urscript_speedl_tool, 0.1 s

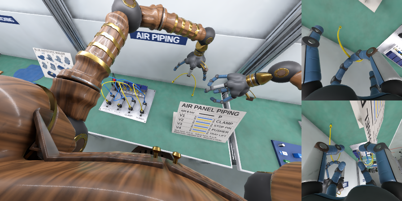R 380 525 372, -46 84 28, -88 -41 -22, 69, tips 0 -44 179, 44 0 179, 0 44 179, -44 0 179. L 295 581 575, 1 100 4, -45 4 -89, 0, tips 0 8 163, 116 0 177, 0 -9 163, -115 0 177. Base. Camera 871, 0 86 50, 100 0 0

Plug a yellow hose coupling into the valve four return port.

speedl(in_tool([0.115, 0.137, 0.017, 0.00, 0.00, 0.00]), a=5) # right
rq_move(164) # right
set_thumb([0.000, 0.000, 0.000]) # right
set_index([0.000, 0.000, 0.000]) # right
set_middle([0.000, 0.000, 0.000]) # right
set_ring([0.000, 0.000, 0.000]) # right
speedl(in_tool([-0.018, 0.021, -0.094, 0.20, -0.06, 0.33]), a=5) # left
rq_move(254) # left
set_thumb([0.000, 0.000, 0.000]) # left
set_index([0.000, 0.000, 0.000]) # left
set_middle([0.000, 0.000, 0.000]) # left
set_ring([0.000, 0.000, 0.000]) # left
set_base([0.000, 0.000, 0.00])
